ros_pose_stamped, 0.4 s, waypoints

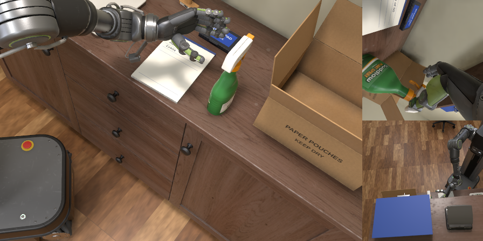R 663 -16 175, 70 -71 -9, 71 69 11, 79, tips 17 6 113, 25 100 110, 7 102 114, -15 111 106, -34 101 89. Camera 447 -567 805, 16 49 -86, 98 -15 10
pose: {position: {x: 0.6627, y: -0.0160, z: 0.1754}, orientation: {x: 0.319, y: 0.664, z: -0.225, w: 0.638}}
gripper: {position: 0.0787}
thumb: {thumb_x: 0.0172, thumb_y: 0.0063, thumb_z: 0.1135}
index: {index_x: 0.0251, index_y: 0.1002, index_z: 0.1097}
middle: {middle_x: 0.0065, middle_y: 0.1022, middle_z: 0.1143}
ring: {ring_x: -0.0147, ring_y: 0.1111, ring_z: 0.1057}
little: {little_x: -0.0342, little_y: 0.1015, little_z: 0.0886}

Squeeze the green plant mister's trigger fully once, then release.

pose: {position: {x: 0.6681, y: -0.0209, z: 0.1754}, orientation: {x: 0.319, y: 0.664, z: -0.225, w: 0.638}}
gripper: {position: 0.0784}
thumb: {thumb_x: 0.0171, thumb_y: 0.0065, thumb_z: 0.1133}
ring: {ring_x: -0.0157, ring_y: 0.1180, ring_z: 0.1017}
little: {little_x: -0.0353, little_y: 0.1060, little_z: 0.0852}
